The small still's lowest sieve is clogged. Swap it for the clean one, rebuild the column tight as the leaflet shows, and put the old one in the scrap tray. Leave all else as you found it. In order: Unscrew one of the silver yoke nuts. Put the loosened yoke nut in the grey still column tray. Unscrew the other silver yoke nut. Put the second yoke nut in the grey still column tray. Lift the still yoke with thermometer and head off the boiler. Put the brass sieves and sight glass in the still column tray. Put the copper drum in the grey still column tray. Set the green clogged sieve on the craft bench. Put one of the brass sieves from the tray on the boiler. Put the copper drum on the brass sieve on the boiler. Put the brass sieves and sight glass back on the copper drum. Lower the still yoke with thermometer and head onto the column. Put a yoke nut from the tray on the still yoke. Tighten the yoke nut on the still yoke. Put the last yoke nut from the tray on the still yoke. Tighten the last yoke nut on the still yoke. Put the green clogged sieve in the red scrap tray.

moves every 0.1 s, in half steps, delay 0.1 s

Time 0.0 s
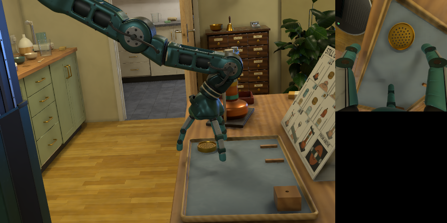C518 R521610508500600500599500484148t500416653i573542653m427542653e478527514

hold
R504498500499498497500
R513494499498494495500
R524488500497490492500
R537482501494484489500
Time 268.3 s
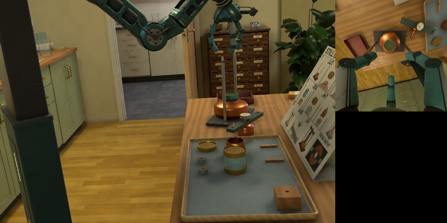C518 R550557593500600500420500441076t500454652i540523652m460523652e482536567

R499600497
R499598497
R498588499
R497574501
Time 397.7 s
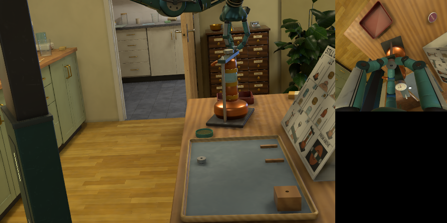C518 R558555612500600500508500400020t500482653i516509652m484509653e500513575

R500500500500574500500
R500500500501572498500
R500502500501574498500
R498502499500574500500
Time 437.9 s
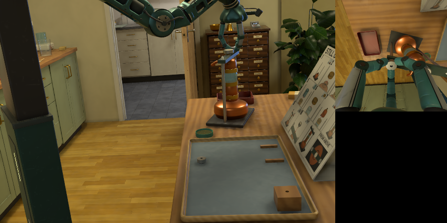C518 R558556612500600501428501431019t500483651i516509652m484509651e490526577

hold
hold
hold
hold
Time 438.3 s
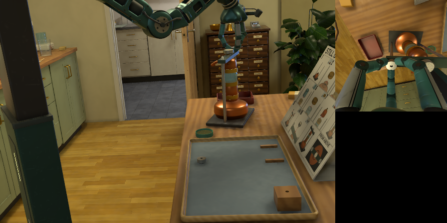C518 R558556612500600501421501438019t500483651i516509652m484509651e489526577

hold
R497496501
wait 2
Rt500515493i481489489m519489489
Rt500505498i493496497m507496497
Rt500499500i501500500m499500500
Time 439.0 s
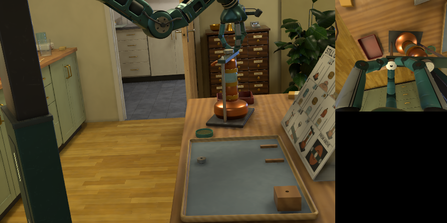C518 R558556612500600501421501438020t500483652i516509652m484509652e489526577

R498496499t500499500
Rt500498499i501501499m499501499
Rt500498499i501501499m498501499
Rt500496500i503502500m496502500
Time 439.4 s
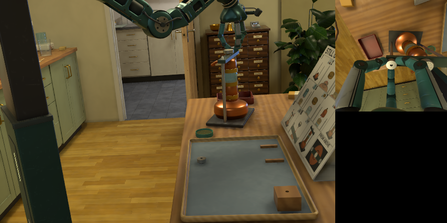C518 R558556612500600501421501438025t500480651i518511652m482510651e489526577

Rt500495501i504502501m496502501
R500500500m497502501
hold
R500500500498498499500
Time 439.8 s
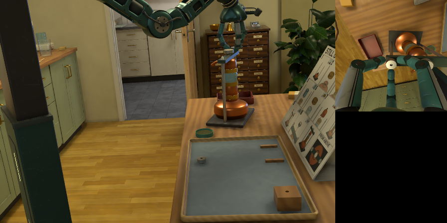C518 R558555612500600501421501438033t500475652i522513653m479512652e489526577

R500500500498478499500
R499500502500454500500
R500500500499426502500t500499500
R501500498499404502500
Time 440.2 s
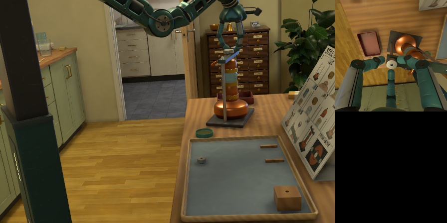C518 R558556612500600499444500417034t500475652i522513653m478512652e492524576

R501500498502392501500
R500500500502390501500
R500500500502390501500
R500498500502394501500
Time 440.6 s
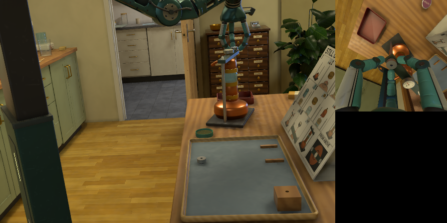C518 R558556612500600500518500402034t500474652i522513653m478512652e500513575

R502498501502412501500
R501498503500434500500
R500500500500464500500
R498500499
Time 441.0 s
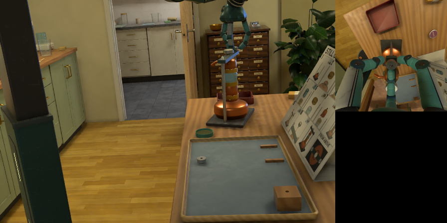C518 R558556612500600500563500422034t500474652i522513653m478512652e507496578

hold
hold
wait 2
R500502500
hold
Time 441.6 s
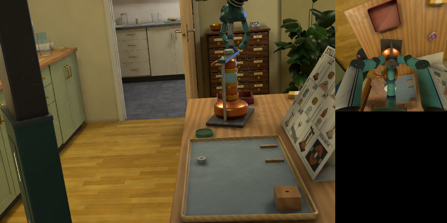C518 R558556612500600500563500422034t500474652i522513653m478512652e507496578

R500502500
hold
hold
Rt500502500i497498500m502499500
Rt500504500i495497500m504498500
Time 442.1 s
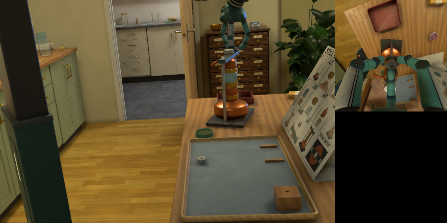C518 R558556612500600500563500422034t500474652i522512653m479512652e507495578

Rt500504500
Rt500504500i495497499m504498500
Rt500504500i499500499m504498500
Rt500504500m501500500
